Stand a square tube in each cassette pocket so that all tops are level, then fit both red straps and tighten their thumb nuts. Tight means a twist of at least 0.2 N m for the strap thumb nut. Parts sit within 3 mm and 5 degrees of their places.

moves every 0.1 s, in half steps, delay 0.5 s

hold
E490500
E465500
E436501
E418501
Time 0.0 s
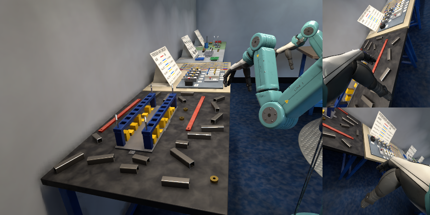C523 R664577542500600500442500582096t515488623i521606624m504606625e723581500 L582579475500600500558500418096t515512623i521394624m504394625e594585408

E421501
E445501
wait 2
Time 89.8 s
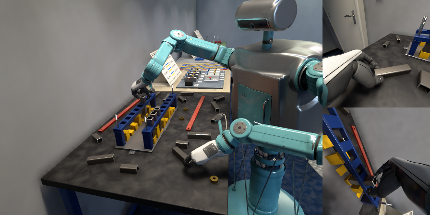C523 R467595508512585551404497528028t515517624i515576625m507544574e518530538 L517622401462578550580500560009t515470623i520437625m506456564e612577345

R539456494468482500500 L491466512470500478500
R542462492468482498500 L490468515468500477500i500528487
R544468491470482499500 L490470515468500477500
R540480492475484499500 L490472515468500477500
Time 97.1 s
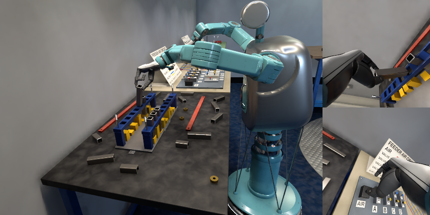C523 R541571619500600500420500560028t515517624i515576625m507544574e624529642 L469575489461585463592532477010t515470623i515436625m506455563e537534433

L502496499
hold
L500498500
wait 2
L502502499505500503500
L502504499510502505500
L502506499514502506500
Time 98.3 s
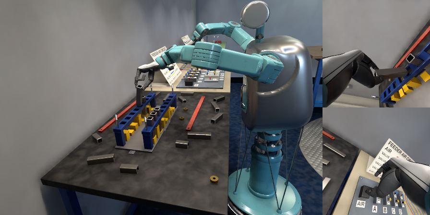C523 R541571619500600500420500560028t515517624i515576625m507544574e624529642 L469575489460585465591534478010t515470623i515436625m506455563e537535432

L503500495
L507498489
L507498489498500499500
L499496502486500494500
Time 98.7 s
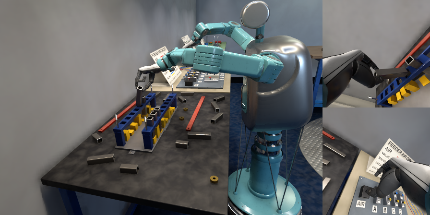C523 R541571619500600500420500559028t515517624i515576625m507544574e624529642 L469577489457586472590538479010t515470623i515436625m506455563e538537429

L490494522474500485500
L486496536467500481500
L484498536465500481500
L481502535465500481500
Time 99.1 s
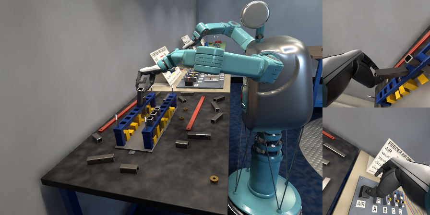C523 R541571619500600500420500560028t515517624i515576625m507544574e624529642 L469578488457586472590538479010t515470623i515436625m506455563e538538428

L483504532468500483500
L487506527477500486500
L493506517487500491500
L496506507495500497500
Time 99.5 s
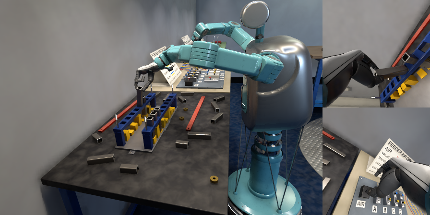C523 R541571619500600500420500560028t515517624i515576625m507544574e624529642 L468577492466583456593524473010t516470623i515436625m506455563e536535436

L497506503498500501500
hold
L501500502
Lt501473489
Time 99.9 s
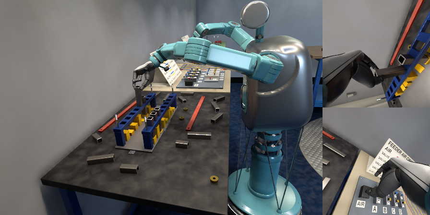C523 R541571619500600500420500560028t515517624i515576625m507544574e624529642 L465578497476577440595507471010t516470623i515436625m506455563e533533453

hold
hold
L499512502
L497526505
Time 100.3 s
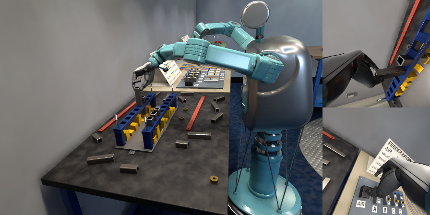C523 R541571619500600500420500560028t515517624i515576625m507544574e624529642 L464579498476576439595506471010t516470623i515436625m506455563e533534455

L499542504
L501548502
L500554500
L500554500t501480493i504522491
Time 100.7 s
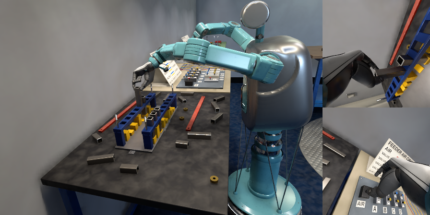C523 R541571619500600500420500560028t515517624i515576625m507544574e624529642 L464579498476576439595507471010t516470623i515436625m506455563e533534455

L500546500t500493498i501508498
L500534500t500501500i499500500
L500518500t500501500i499499500
Lt500501500i500498500
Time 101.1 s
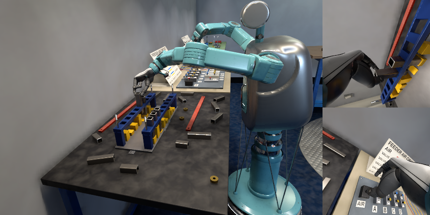C523 R541571619500600500420500560028t515517624i515576625m507544574e624529642 L464588498476576439595506471010t516470623i515436625m506455563e531538456

Lt500501500i500498500
Lt500506500i500494500m500500502
Lt500511500i500490500m500501505
Lt500509500i500492500m500500506
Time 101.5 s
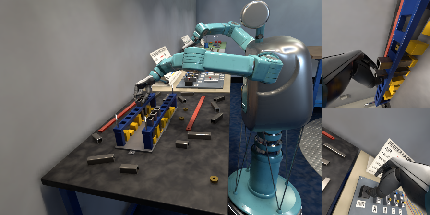C523 R541571619500600500420500560028t515517624i515576625m507544574e624529642 L464596498476576439595506471012t516472624i515436625m506455563e530542457

Lm500500506
L500496500m500500505
L504476507504500499500t500500501m500501505
L511452522508500498500
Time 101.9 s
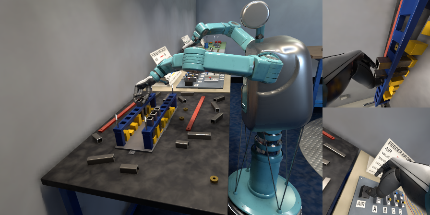C523 R541571619500600500420500560028t515517624i515576625m507544574e624529642 L464597498476576439595507470019t515476624i515430625m506455564e530542457

L525440547515502495500
L538444570520502492500
L545456587524502491500
L547468594524500491500
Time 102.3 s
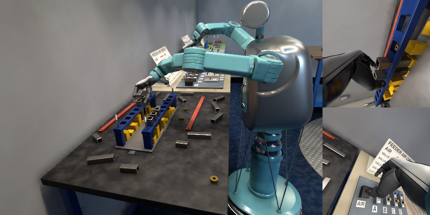C523 R541571619500600500420500560028t515517624i515576625m507544574e624529642 L464597499476576439595506471029t515483624i515424625m506455571e530542457

L550478596524500491500
L550482596524502489500
L550484596524502489500
L548488596524502491500
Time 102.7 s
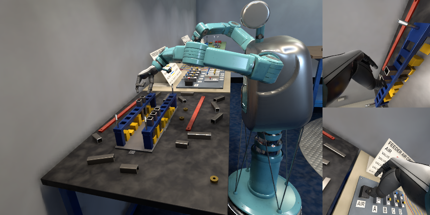C523 R541571619500600500420500560028t515517624i515576625m507544574e624529642 L470585510479584449595506470028t515483625i515424625m506456574e531537459

L548498596524502491500
L547512592524502489500
L543538581524504489500
L535564569524504491500
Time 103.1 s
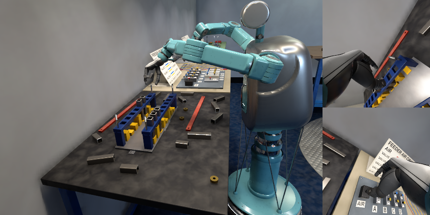C523 R541571619500600500420500560028t515517624i515576625m507544574e624529642 L480581531485592465595504470028t515483625i515424625m506456574e533535469

L525588547524502489500
L514600525524502489500
L505592509517502493500
L502574501510502497500
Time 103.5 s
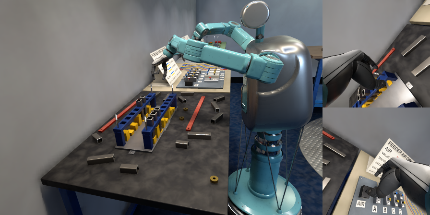C523 R541571619500600500420500560028t515517624i515576625m507544574e624529642 L490582551492598481595502470028t515483625i515424625m506456574e535537480

L500544500
L500520500
hold
L500502500
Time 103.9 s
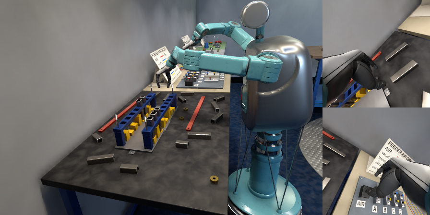C523 R541571619500600500420500560028t515517624i515576625m507544574e624529642 L495598560499600496595500468028t515483625i515424625m506456574e533547481

hold
hold
hold
L501514504t500497500i500502500
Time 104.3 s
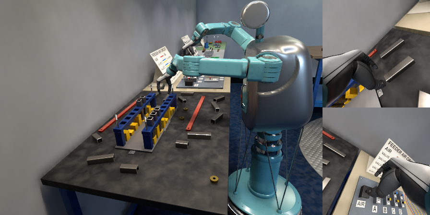C523 R541571619500600500420500560028t515517624i515576625m507544574e624529642 L495608560500600500595500468028t515483625i515424625m506456574e532553480

L502530506t501493499i501506500m500500499
L502546508t500498500i500501500m500500501
L502552508t500494499i500506499m500500499
L504548505t499500500i500501500m500500501
L501538502t500494499i500507499m500500499
L501522502t500501501i500499501m500500501
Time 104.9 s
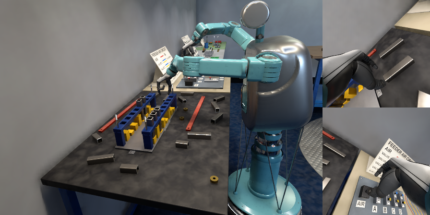C523 R541571619500600500420500560028t515517624i515576625m507544574e624529642 L496611561500600500595500468026t515481625i515425625m506456574e532553480

hold
hold
Lt500497500i500503500
Lt500493500i500506500
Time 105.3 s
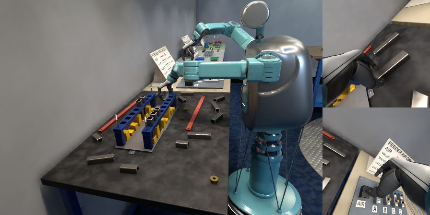C523 R541571619500600500420500560028t515517624i515576625m507544574e624529642 L496620562500600500595500468019t515477624i516429625m506456574e532558482

hold
Lt500494500i500506500
Lt500499500i500506500
Lt501488496i501512496m500500499
Lt502476491i503523491m500500497
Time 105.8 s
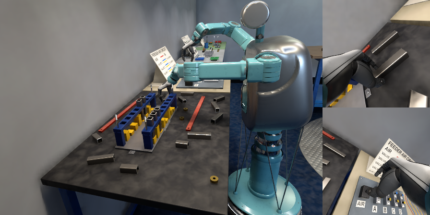C523 R541571619500600500420500559028t515517624i515576625m507544574e624529642 L496622562500600500595500468019t515477625i516429626m506456574e533560483

Lt504466486i506530486
Lm500500497
Li506530486m500500497
Lm500500497
